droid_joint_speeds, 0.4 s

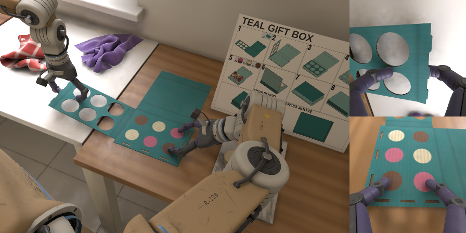R joints 77 22 -84 42 -70 37 102, 473 -133 17, -12 73 -67, 99 16 0, 60, tips 0 -39 146, 0 38 147. L joints 104 27 -114 97 -68 8 78, 413 222 30, 1 -4 -100, -16 99 -4, 44, tips 0 31 131, 0 -30 130. Torso joints 444. Base. Camera 17 -355 710, 58 30 -76, 53 -85 6

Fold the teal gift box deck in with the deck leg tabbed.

[0.00, 0.01, 0.02, 0.02, -0.01, -0.02, 0.01, 0.55, 0.000, 0.003, -0.003, 0.000, 0.000, 0.000, 0.05, -0.58, -0.33, -0.34, -0.08, 0.17, 0.18, 0.82, 0.000, -0.025, -0.010, 0.000, 0.042, -0.017, -0.005, 0.000, 0.000, 0.000]
